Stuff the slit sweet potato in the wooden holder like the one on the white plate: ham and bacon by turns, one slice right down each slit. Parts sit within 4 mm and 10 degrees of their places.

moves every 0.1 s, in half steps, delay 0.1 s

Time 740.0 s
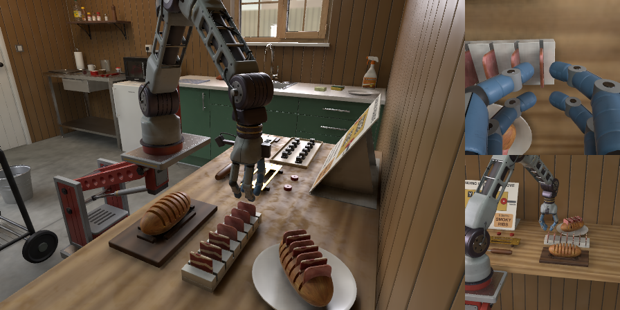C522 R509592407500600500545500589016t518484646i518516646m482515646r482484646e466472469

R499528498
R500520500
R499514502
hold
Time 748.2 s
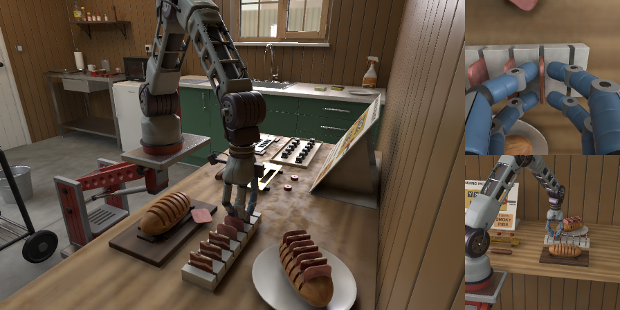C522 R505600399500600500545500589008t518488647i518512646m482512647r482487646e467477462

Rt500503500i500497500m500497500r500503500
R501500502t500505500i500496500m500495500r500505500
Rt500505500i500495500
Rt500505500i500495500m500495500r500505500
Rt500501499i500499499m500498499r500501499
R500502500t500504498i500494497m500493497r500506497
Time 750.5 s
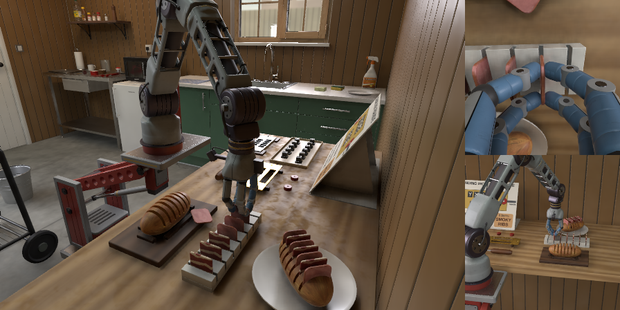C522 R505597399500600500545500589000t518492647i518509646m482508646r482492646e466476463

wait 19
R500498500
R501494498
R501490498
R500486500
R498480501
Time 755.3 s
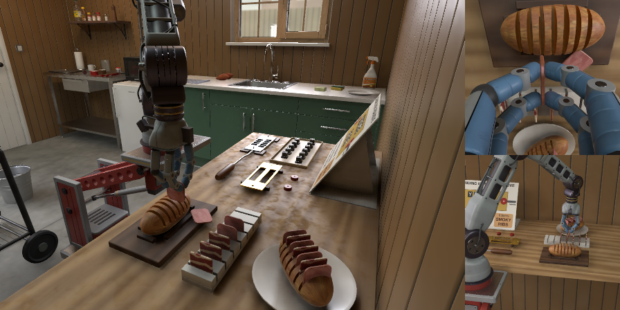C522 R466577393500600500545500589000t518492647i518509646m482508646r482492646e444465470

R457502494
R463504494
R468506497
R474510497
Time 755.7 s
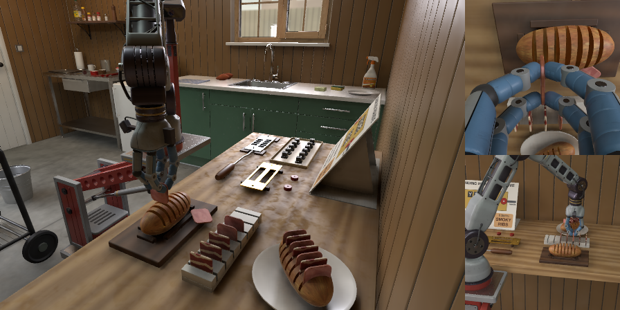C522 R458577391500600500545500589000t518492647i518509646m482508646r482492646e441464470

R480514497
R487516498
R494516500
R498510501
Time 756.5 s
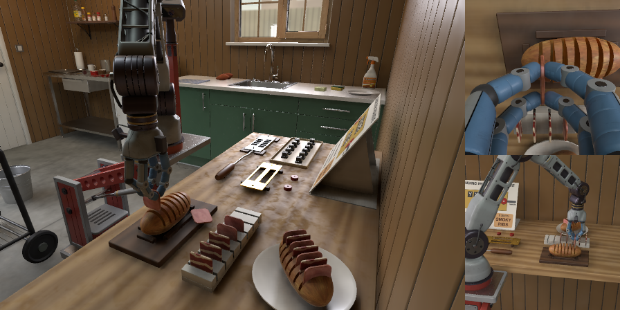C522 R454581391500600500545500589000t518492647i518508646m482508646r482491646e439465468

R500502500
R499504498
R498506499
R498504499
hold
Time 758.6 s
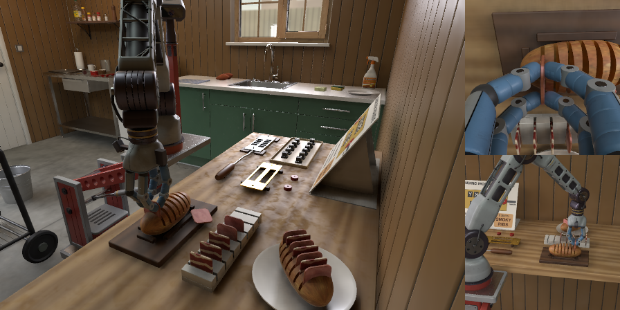C522 R453589390500600500545500589000t518492647i518508646m482508646r482491646e440468464

R500510500
hold
R500502500t500508496i500492497r500509496
hold
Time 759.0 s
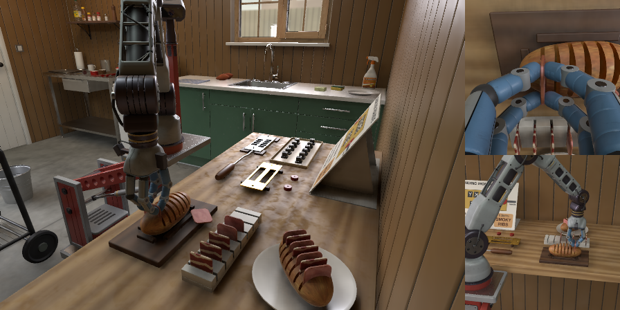C522 R453591390500600500545500589000t518492647i518508646m482508646r482492646e440469463

hold
R500504500
R501506502
R500506500
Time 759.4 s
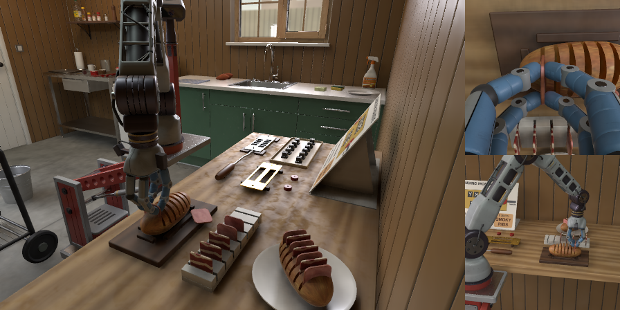C522 R453591390500600500545500589000t518493646i518509646m482508646r482492646e440469463

R500504500
hold
hold
Rt500504499i500496499m500495498r500504499
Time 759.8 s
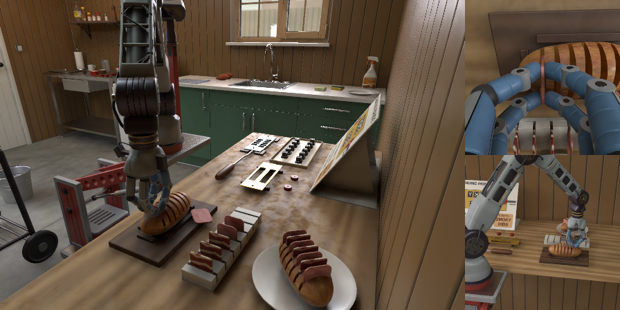C522 R453592391500600500545500589000t518493646i518509646m482508646r482492646e440469462

Rt500501500i500499500m500499500r500501500
Rt500499500i500501500m500501500r500499500
hold
Rt500499500i500501500m500501500r500499500
R500502500t500499500i500501500m500501500r500499500
Rt500497500i500503500m500503500r500497500
Ri500502500
Rt500499499i500501499m500503500r500499499
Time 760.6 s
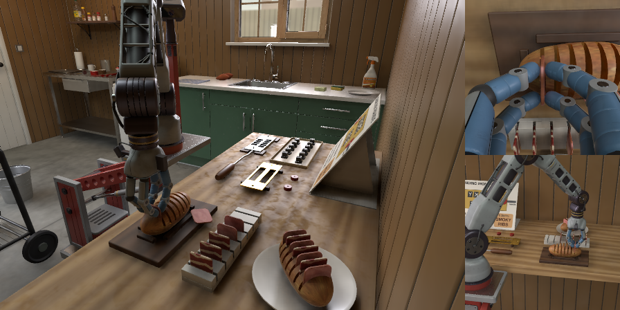C522 R453592390500600500545500589005t518490647i518511647m482509646r482489647e440469462

Ri500499500m500503501
Rm500504501r500501500
R501498502
R499494502
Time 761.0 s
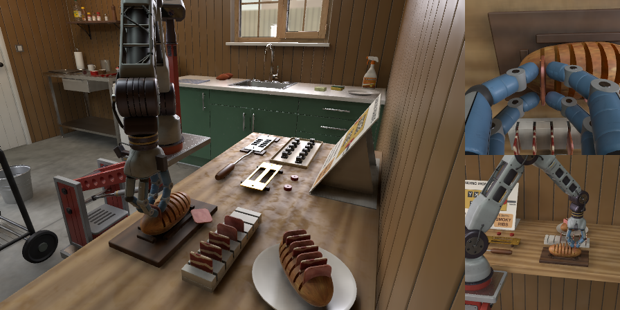C522 R453592390500600500545500589007t518489646i518512646m482510646r482488646e440469462

R499490502
R500486500
R500482500t500499501i500501500m500499500r500499500
R501482498
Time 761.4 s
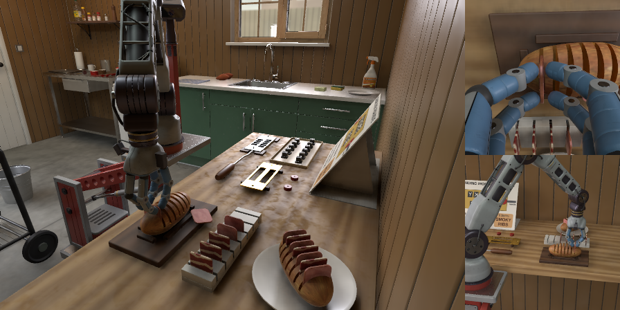C522 R453590391500600500545500589006t518489646i518511646m482514647r482489646e440468463

R501484498
R502488499
R499492502
R499496502
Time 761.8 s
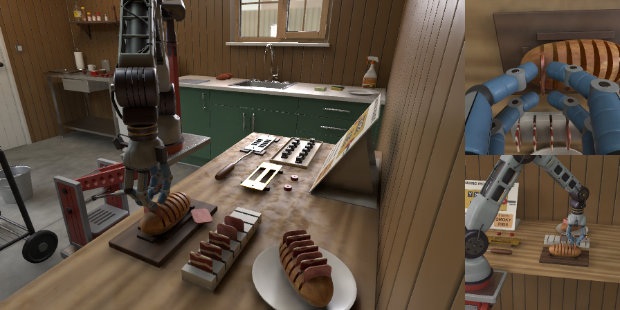C522 R453587391500600500545500589008t518488647i518512646m482513647r482488646e439467465

hold
hold
hold
R503496497
R508490493
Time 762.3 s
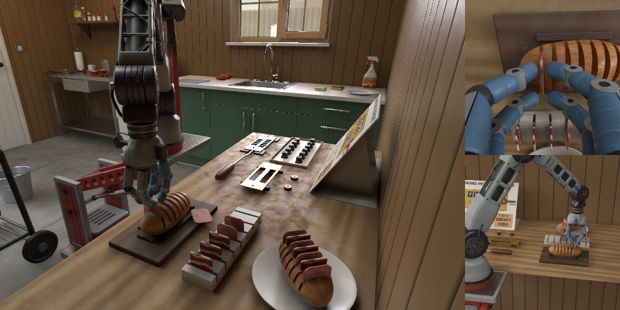C522 R453586391500600500545500589008t518488647i518512646m482513647r482488646e439467465

R513486488
R517484480
R526486469
R537492462
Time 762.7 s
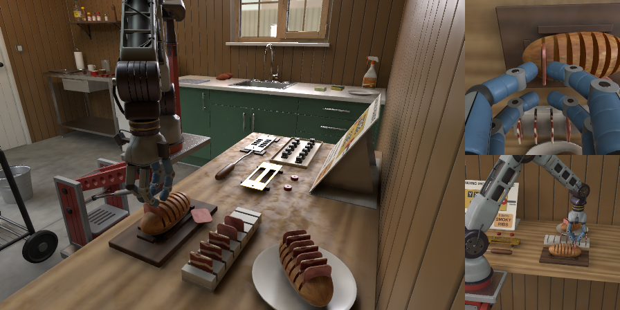C522 R456583389500600500545500589008t518488647i518512647m482513647r482488646e440467465

R545498454
R549502448
R552502443
R553500441
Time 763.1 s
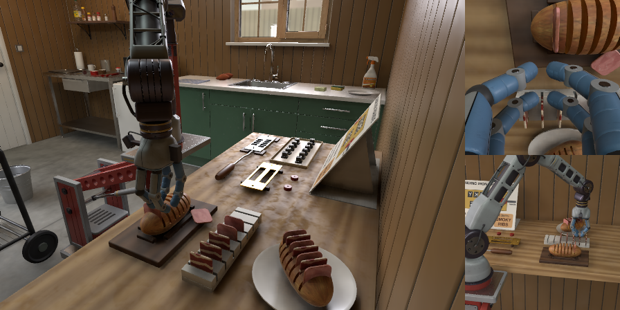C522 R464582379500600500545500589008t518488647i518512647m482513647r482488646e445472459

R555500440
R553502441
R552510443
R549518448
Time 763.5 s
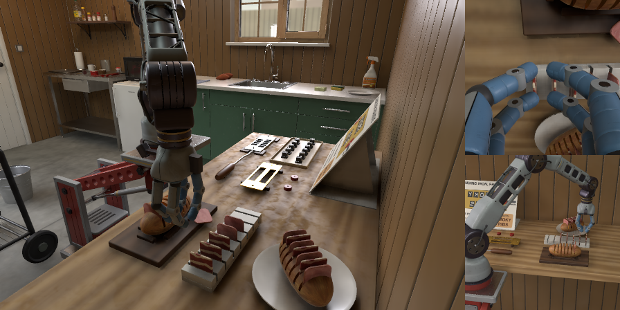C522 R476583367500600500545500589008t518488647i518512647m482513647r482488646e451482450

R541532463
R529542479
R516542489
R505534494
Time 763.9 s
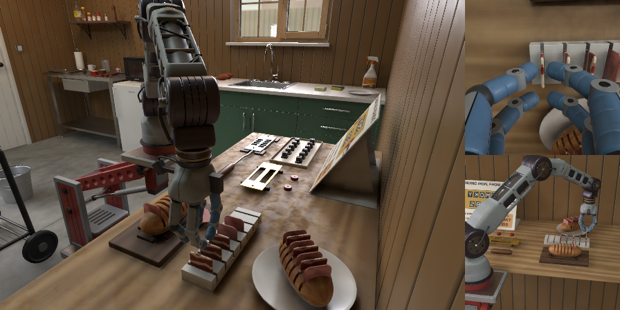C522 R484589359500600500545500589008t518488647i518512646m482513647r482488646e456492442

R498524501
R498518501
R498510501
hold
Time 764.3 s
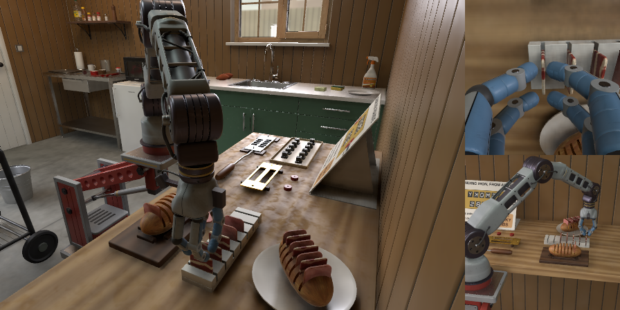C522 R485594359500600500545500589008t518488647i518512646m482513647r482488646e457494441

hold
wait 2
R500504500
R501508502
R501512502
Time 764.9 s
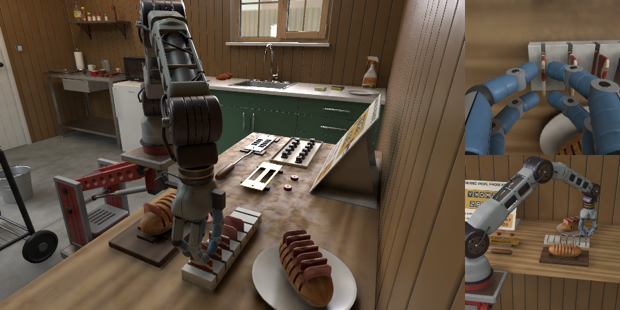C522 R485595359500600500545500589008t518488647i518512646m482513647r482488646e457494441

R500512500
R500514500
R501512502
R501510502
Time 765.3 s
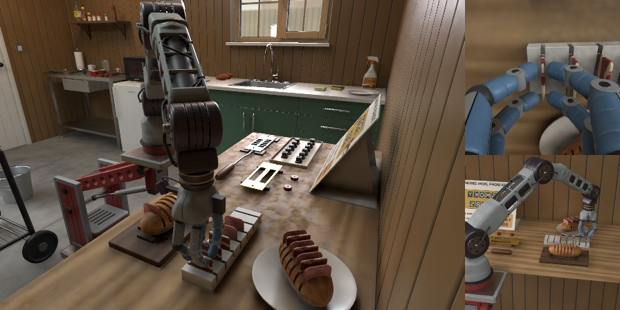C522 R485598359500600500545500589008t518488647i518512646m482513647r482488646e457495440

R500508500
R502506499
hold
hold
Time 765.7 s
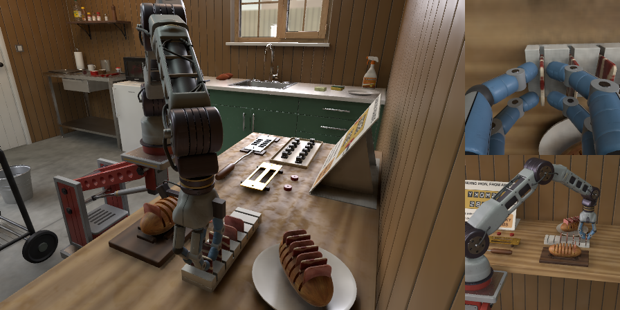C522 R485599359500600500545500589008t518488647i518512646m482513647r482488646e457496440

hold
Rt500502500i500498500m500498500r500501500
Rt500505500i500495500m500495500r500504500
R498502501t500505500m500495500
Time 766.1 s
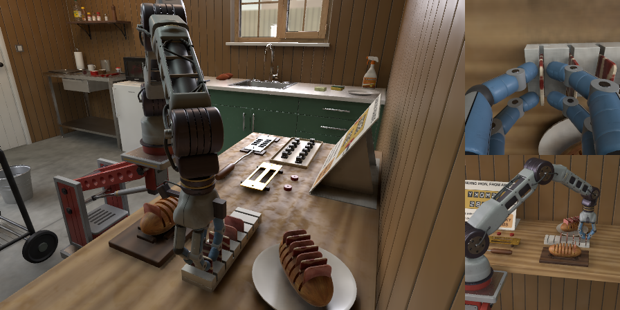C522 R485599359500600500545500589007t518488647i518512646m482512647r482488646e457496440

Rt500505500i500495500m500495500r500504500
Rt500500499i500500499m500499500r500502500
Rt500504498i500494497m500495497r500505498
Rt500507497i500490495m500490495r500509496
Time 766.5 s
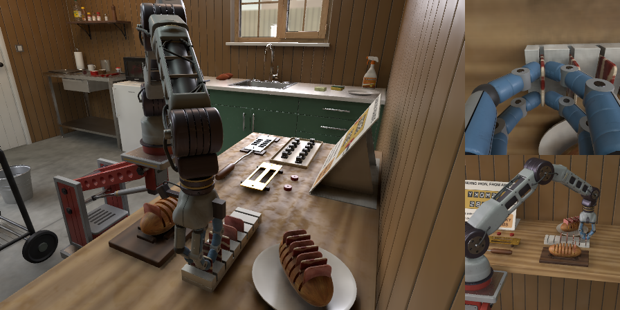C522 R485600359500600500545500589000t518492647i518509647m482508647r482491647e457496440

Rt500507497
hold
Rr500508496
hold
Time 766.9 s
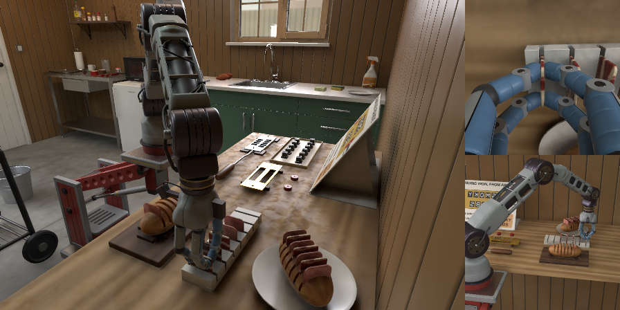C522 R485600359500600500545500589000t518494646i518507646m482507646r482492646e457496440

hold
R502496499
R502494499
R502490499
R500490500
R500490500
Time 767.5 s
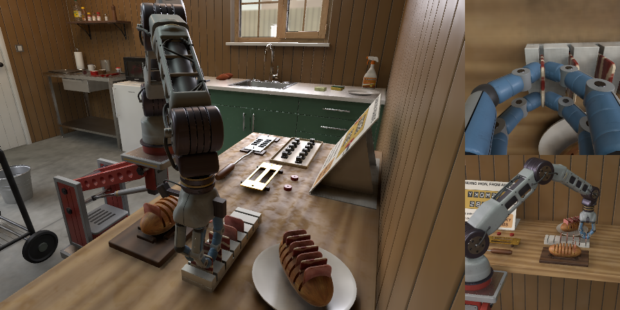C522 R485599359500600500545500589000t518494646i518507646m482507646r482492646e457496440

R500494500
R500496500
hold
hold
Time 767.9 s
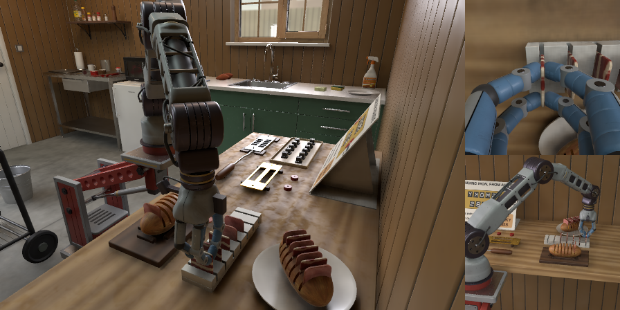C522 R485597359500600500545500589000t518494646i518507646m482507646r482492646e457495440

hold
R500498500
R500494500
R498488501
R498486501
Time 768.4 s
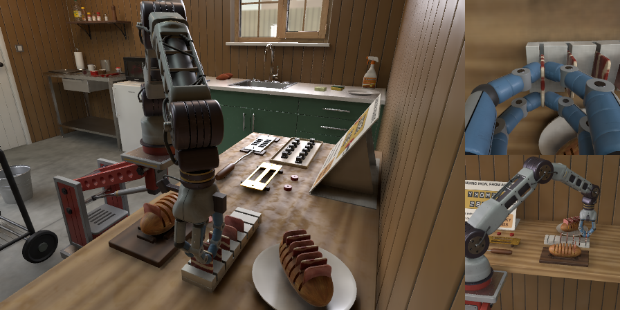C522 R485596359500600500545500589000t518494646i518507646m482507646r482492646e457495440

R498482501
R499476498
R499470498
R501468498
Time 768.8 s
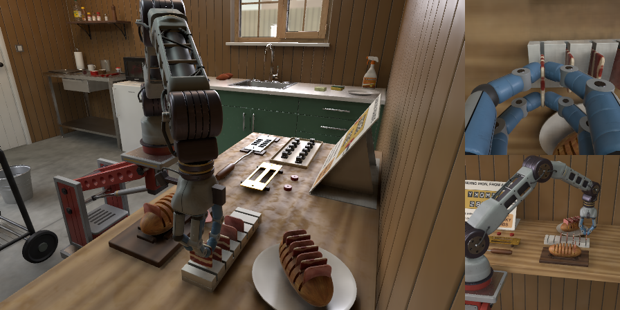C522 R485592359500600500545500589000t518494646i518507646m482507646r482492646e456493441

R502464499
R499460502
R494458508
R489456514
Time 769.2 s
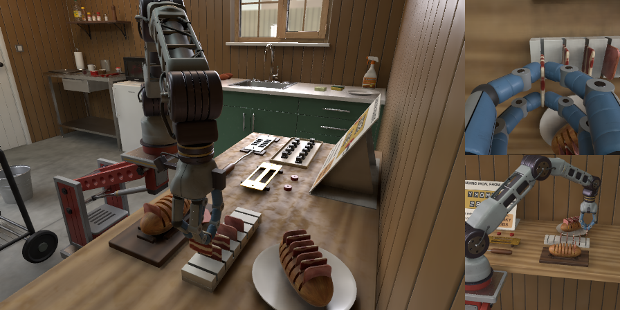C522 R485584359500600500545500589000t518494646i518507646m482507646r482492646e456491443

R484462523
R479470529
R473480535
R470486538
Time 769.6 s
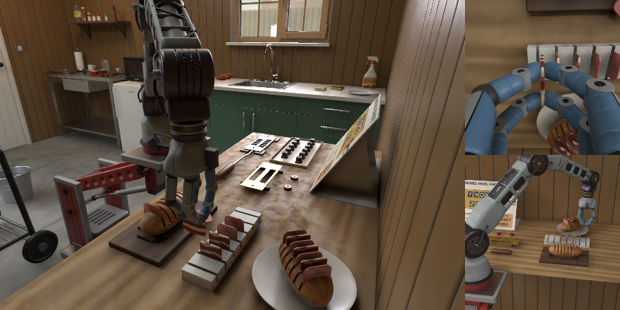C522 R481577364500600500545500589000t518494646i518507646m482507646r482492646e453484448

R466492539
R466496539
R466500539
R468502541
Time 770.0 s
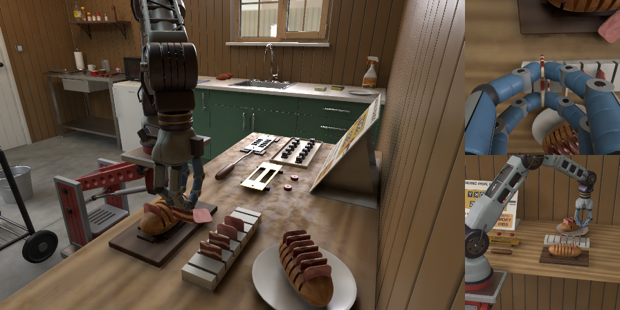C522 R474576372500600500545500589000t518494646i518507646m482507646r482492646e449477455

R468502539
R468502539
R467502537
R467500537
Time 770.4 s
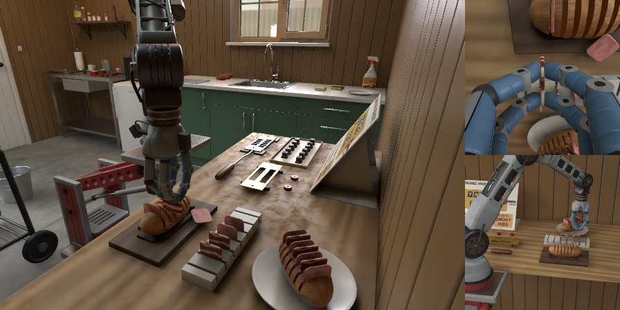C522 R467576380500600500545500589000t518494646i518507646m482507646r482492646e446471461

R468500539
R468500541
R469498536
R472498531
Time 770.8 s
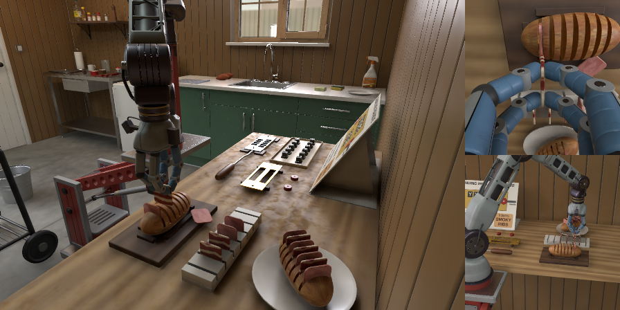C522 R460576388500600500545500589000t518494646i518507646m482507646r482492646e442466467

R477502528
R481508527
R485514519
R491518511
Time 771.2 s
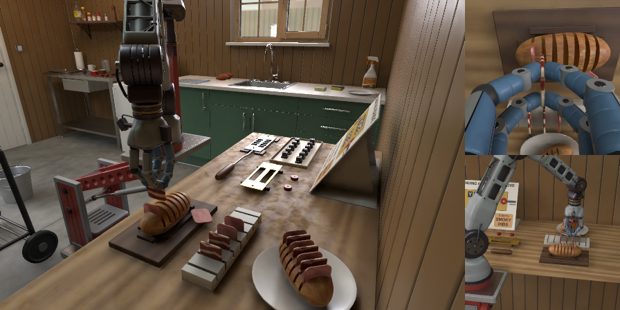C522 R456577394500600500545500589000t518494646i518507646m482507646r482492646e439463471

R497520503
R500516500
R502512499
R502508501
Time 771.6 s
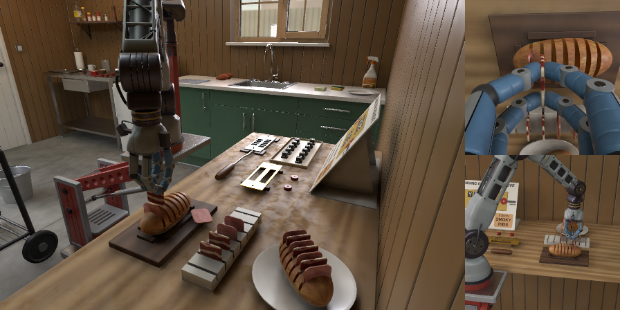C522 R455581395500600500545500589000t518494646i518507646m482507646r482492646e439464471

hold
hold
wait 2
R499502498
R499504498
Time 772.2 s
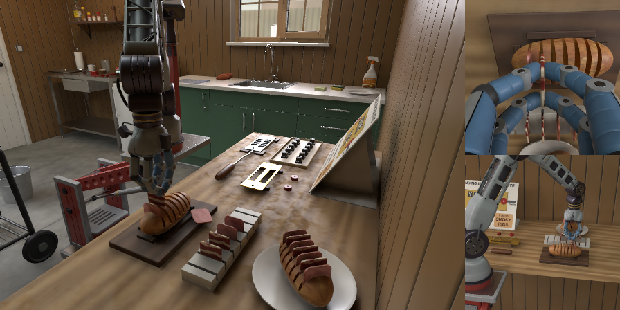C522 R455581395500600500545500589000t518494646i518507646m482507646r482492646e440464470

R500506500
R498506501
R498506501
R498508501
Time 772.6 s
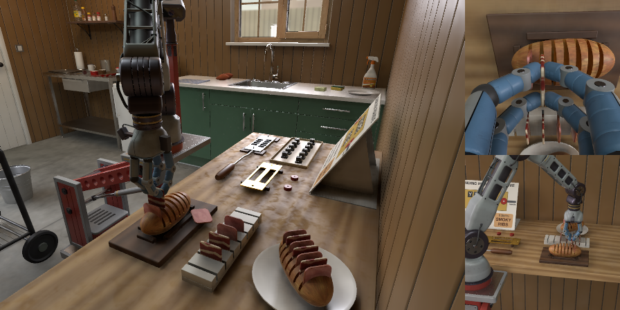C522 R455583395500600500545500589000t518494646i518507646m482507646r482492646e440464470

R501508502
R500510500
R501510498
R501512498
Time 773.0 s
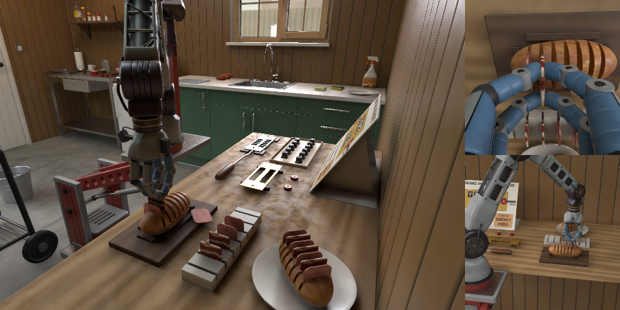C522 R455584395500600500545500589000t518494646i518507646m482507646r482492646e440465469

R500510500
R501508502
R501506502
hold
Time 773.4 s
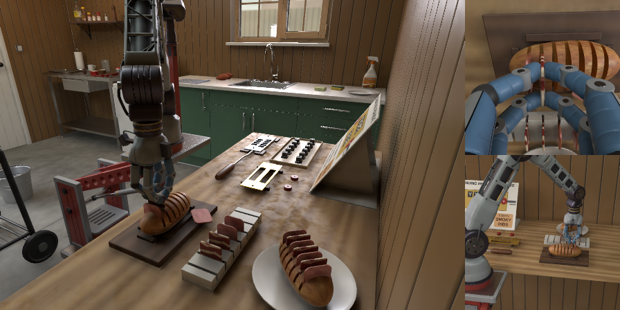C522 R455586395500600500545500589000t518494646i518507646m482507646r482492646e440465468

hold
hold
R499502498
R499502496
hold
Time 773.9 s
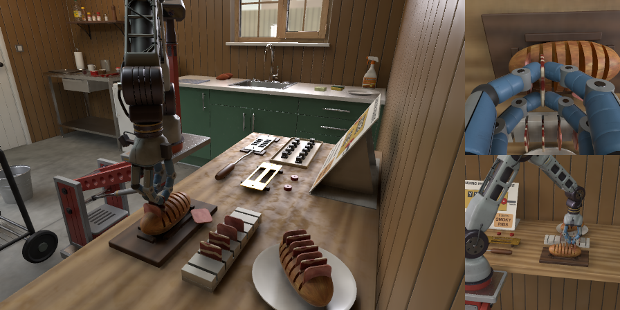C522 R455587395500600500545500589000t518494646i518507646m482507646r482492646e440466467

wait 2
Rt500503498i500496498m500496498r500504498
Rt500499500i500499500m500499500r500501500
Ri500501500m500501500r500499500
hold
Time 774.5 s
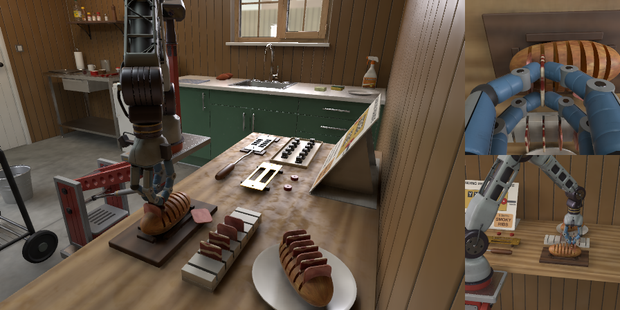C522 R455587394500600500545500589000t518493646i518508646m482507646r482492646e440466467

Rt500499500i500501500m500501500r500499500
Ri500501500m500501500r500499500
Rt500497500i500503500m500503500r500498500
Rt500498500m500502500
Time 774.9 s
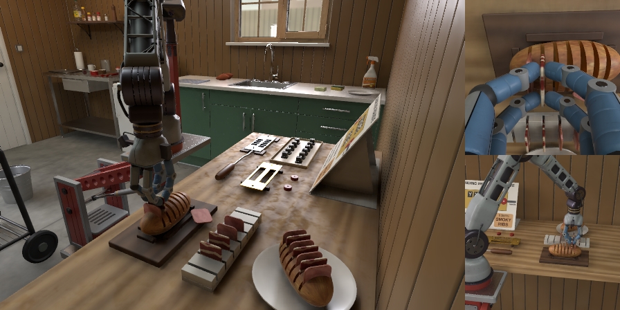C522 R455587394500600500545500589002t518491646i518509646m482509646r482490646e440466467

Rt500498500i500501500m500502500
Ri500501500
Rt500499500m500501500r500499500
R500498500t500499500m500501500
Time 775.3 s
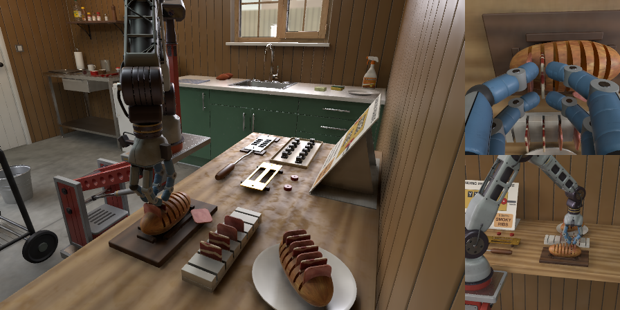C522 R455587394500600500545500589007t518489646i518511646m482511646r482489646e440466467

R500494500
R500488500
R500486500
R500486500
